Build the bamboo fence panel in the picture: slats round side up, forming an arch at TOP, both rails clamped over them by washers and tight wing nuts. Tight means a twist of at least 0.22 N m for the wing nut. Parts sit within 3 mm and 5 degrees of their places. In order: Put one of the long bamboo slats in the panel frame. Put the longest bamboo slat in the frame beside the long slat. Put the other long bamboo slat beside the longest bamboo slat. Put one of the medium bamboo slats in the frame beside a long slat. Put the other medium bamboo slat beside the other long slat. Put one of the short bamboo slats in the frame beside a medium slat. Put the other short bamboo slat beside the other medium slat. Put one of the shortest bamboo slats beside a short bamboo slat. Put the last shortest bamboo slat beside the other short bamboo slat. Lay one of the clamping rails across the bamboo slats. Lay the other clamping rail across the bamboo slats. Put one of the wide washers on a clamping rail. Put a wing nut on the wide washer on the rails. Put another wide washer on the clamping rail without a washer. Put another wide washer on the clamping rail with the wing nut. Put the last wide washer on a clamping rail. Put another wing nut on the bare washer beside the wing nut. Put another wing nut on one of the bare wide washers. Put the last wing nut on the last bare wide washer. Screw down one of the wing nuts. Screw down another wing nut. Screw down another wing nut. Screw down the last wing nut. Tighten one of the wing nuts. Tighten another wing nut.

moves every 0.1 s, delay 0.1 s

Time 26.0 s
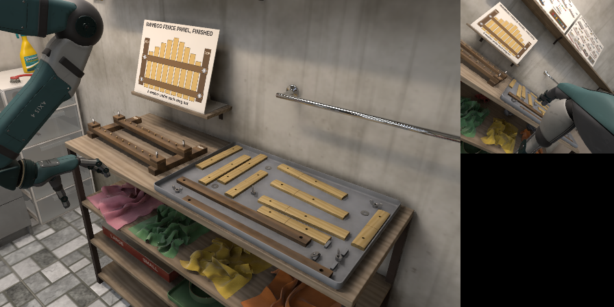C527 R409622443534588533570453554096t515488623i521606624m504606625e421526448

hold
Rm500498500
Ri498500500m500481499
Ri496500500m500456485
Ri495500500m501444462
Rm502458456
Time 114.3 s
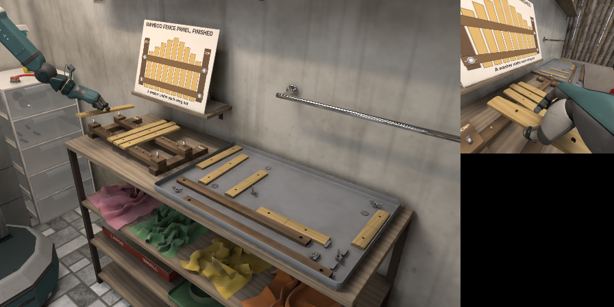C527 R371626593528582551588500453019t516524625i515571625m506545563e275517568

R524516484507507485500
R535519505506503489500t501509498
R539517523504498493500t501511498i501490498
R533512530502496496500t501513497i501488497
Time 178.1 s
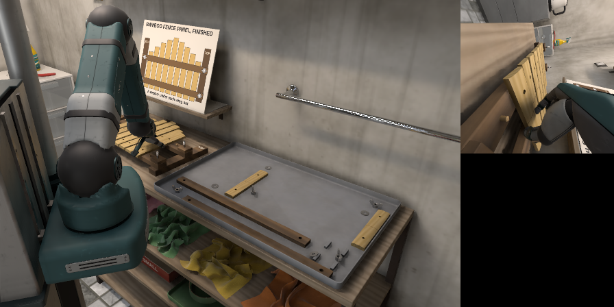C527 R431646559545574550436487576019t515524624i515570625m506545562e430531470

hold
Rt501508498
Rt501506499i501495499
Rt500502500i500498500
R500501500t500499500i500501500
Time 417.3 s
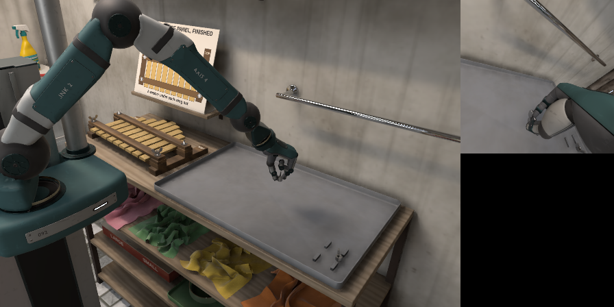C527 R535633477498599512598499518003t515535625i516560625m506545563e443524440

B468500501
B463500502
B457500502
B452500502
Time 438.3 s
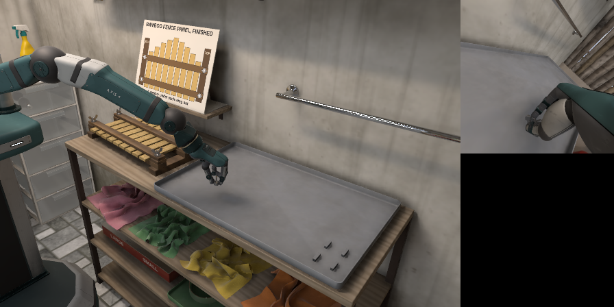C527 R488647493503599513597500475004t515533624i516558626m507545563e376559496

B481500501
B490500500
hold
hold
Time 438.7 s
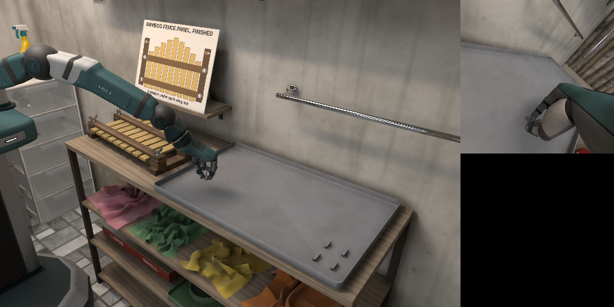C527 R480647501503599513597500476004t515533624i516558626m507545563e369559502

hold
hold
hold
hold
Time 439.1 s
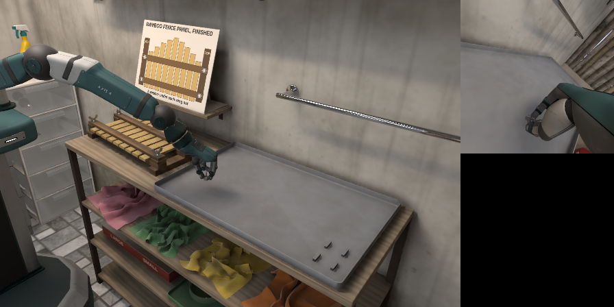C527 R480647501503599513597500476004t515533624i516558626m507545563e369559502

R497488506500499500500
R493477515500498500500
R487473529500496500500
R482477541500494500500
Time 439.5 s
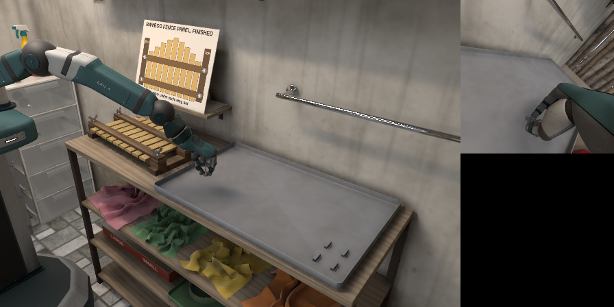C527 R479643503503599514597500477004t515533624i516558626m507545563e368554503

R479482549500492500500
R477486551500492500500
R477490553500492501500
R477493554500491501500
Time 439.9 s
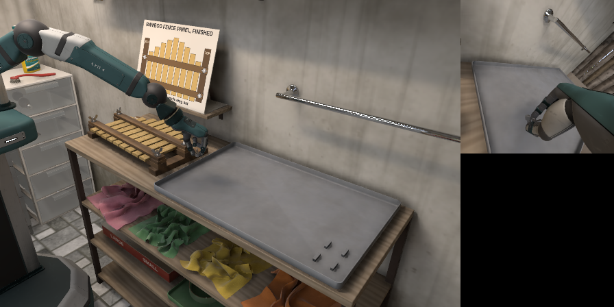C527 R470635521502599514599499487004t515533624i516558626m507545563e362543511

R477495554500491500500
R477496553500491500500
R480497546500493501500
R485500536500494501500
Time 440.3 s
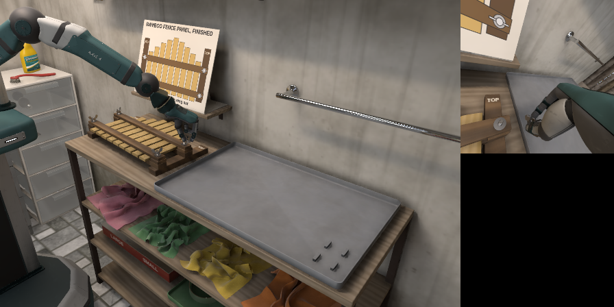C527 R461633543501599514600499499004t515533624i516558626m507545563e357536519

R492505521
R496509509
R499510503
R500507501
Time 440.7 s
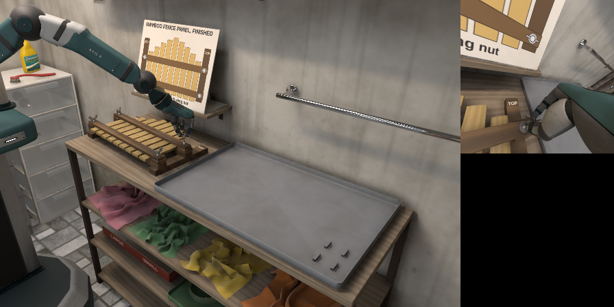C527 R457634552499599514600500505004t515533624i516558626m507545563e356536523

R500504500
hold
hold
hold
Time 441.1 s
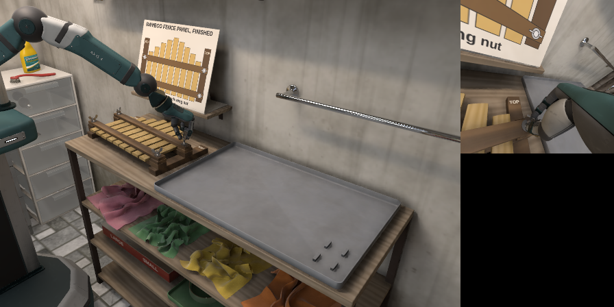C527 R456637552499599514600500505004t515533624i516558626m507545563e356537523

R500500500500500499500
R500501501
hold
R500502500
R500502500
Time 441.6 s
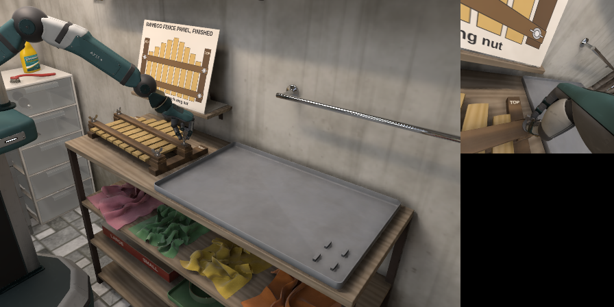C527 R457637553500599514600500505004t515533624i516558626m507545563e356537523

R500502500
R500501500
R500502500
R500502500
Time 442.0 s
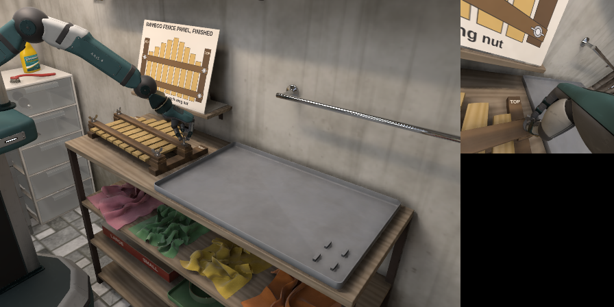C527 R457638553500599514600500505004t515533624i516558626m507545563e357537523

R500503500
R500503500
R500504499
R500503500
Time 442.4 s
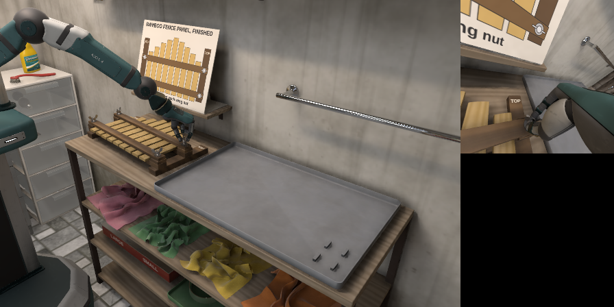C527 R457639553500599514600500505004t515532624i516558626m507545563e357538523

R500503500t502507498i501495498
Rt500503500i500499500
Rt500499500i500502500
Rt500497500i499504500
Rt500495500i499505500
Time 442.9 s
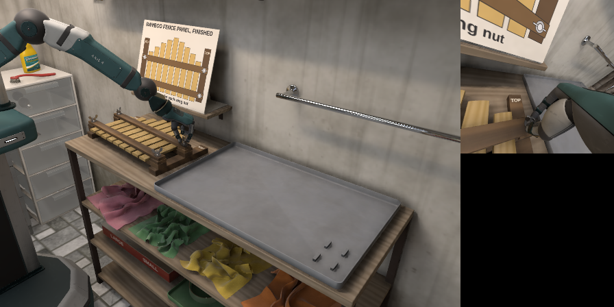C527 R457640552500599514600500505006t515531625i516558626m507545563e357538523

Rt500494500i499508500m500499505
Rt500497500m500499504
Rt500500499i500503500m499499508
Rt500502500i500501500
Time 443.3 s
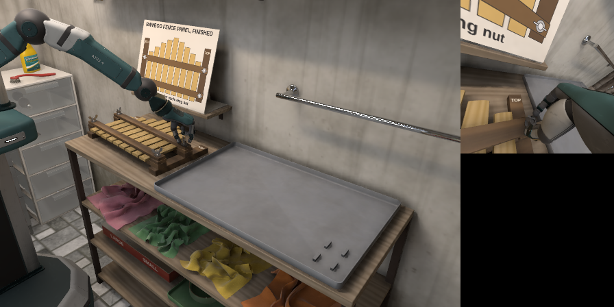C527 R457640553500599514600500505014t515525625i515566625m507544566e358538523

Rm500501504
Rm500500502
Rm500500502
R500498500m500500502
R500496500m500500502
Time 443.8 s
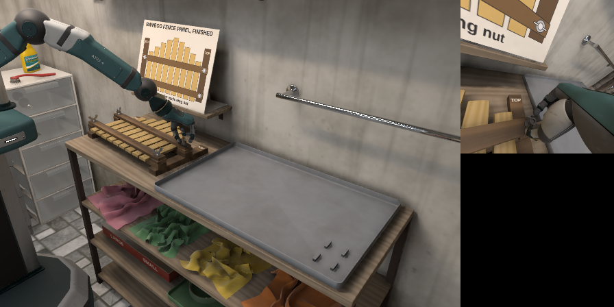C527 R457640553500599514600500505013t515527625i515567626m506543572e358538523

R499494500
R497489499
R494483498
R491478497
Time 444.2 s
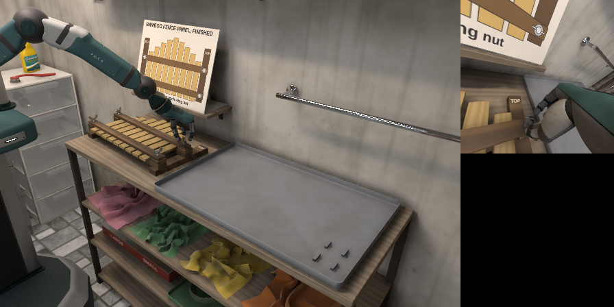C527 R456638552500599514600500505013t515527625i515567626m506543574e356537523

R489477497
R491481498
R494488499
R497495499
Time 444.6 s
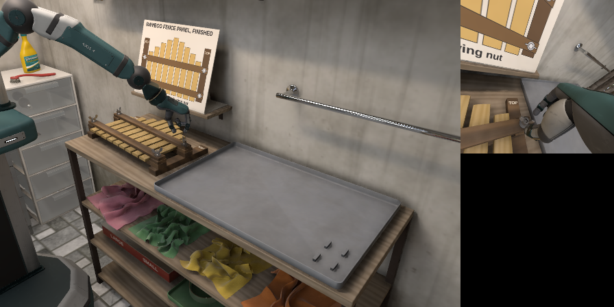C527 R452629551500599514600499505013t515527625i515567626m506543574e351530522

hold
R500499500
hold
hold
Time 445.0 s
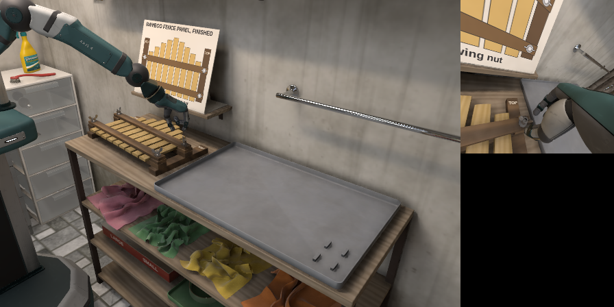C527 R452628551500599514600500505013t515527625i515567626m506543574e350529522

hold
Rt504502500i500503500m500500501
Rt528515497i499523500m499500514
Rt547533484i503550492m497529546
Rt547550468i507564478m495581545
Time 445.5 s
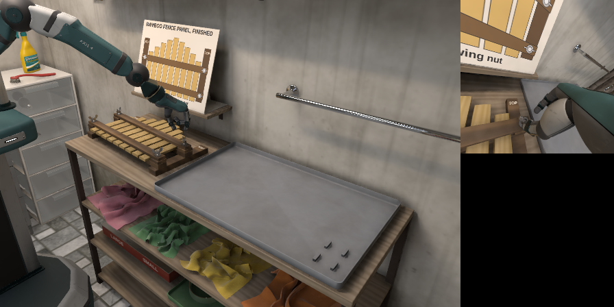C527 R452628551500599514600500505012t531534624i515580626m506542582e350529522

Rt521558457i510550475m497602516
Rt495549462i509529479m501579487
Rt490527478i506512489
Rt493508495i503503497m502508494
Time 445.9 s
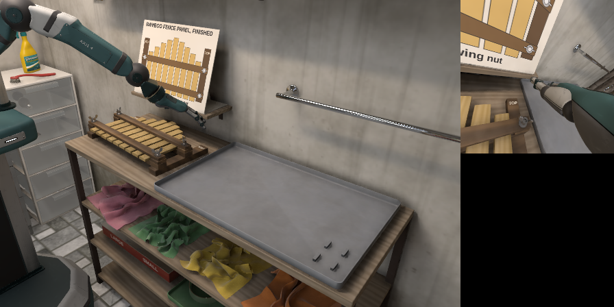C527 R452628551500599514600500505031t568592583i524638603m502639615e350529522

Rt499495506i502493507m500482511
Rt493488514i502485513m500425514
Rt483484516i502474519m501397477
Rt473484513i502479514m501419443
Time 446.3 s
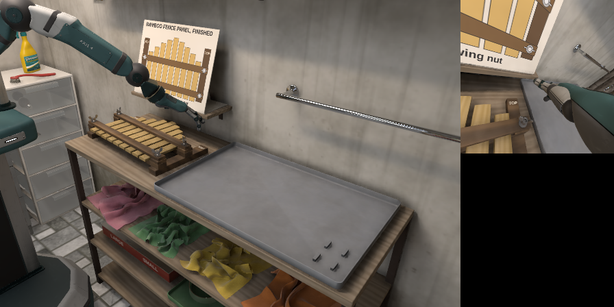C527 R452628551500599514600500505018t560596582i528635606m504621623e350529522

Ri501486508
Rt485495501i500495502
Rt490495500i500496502m500500492
Rt495493496i500496502
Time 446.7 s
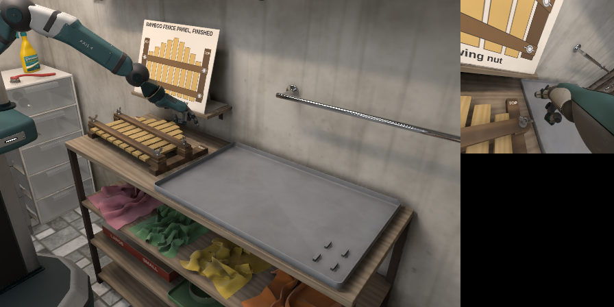C527 R452628551500599514600500505000t534591598i529613620m505540566e350529522

R491501497497497502500t499491499
R475502490492491506500t498496499
R466504487489488509500t499497500
R468509488490488509500
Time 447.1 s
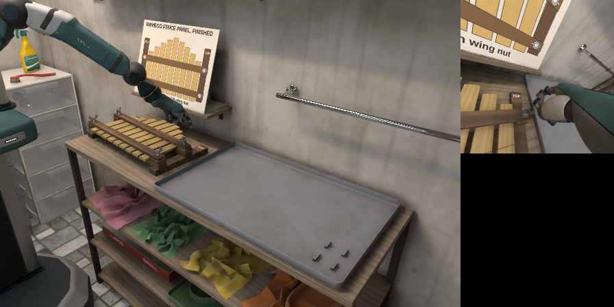C527 R445628548494600506599505512000t533581594i529610622m505540564e349527521

R478510492493491506500
R490506496
R497501498499499501500
hold
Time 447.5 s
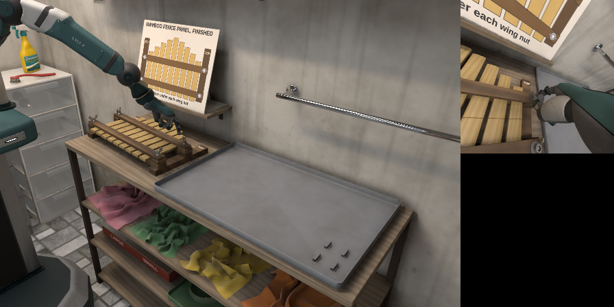C527 R438631545487599497597513522000t533578594i529610622m505540564e346525520

R500500500
R500503500500500501500
R500509500
R500514500500499501500
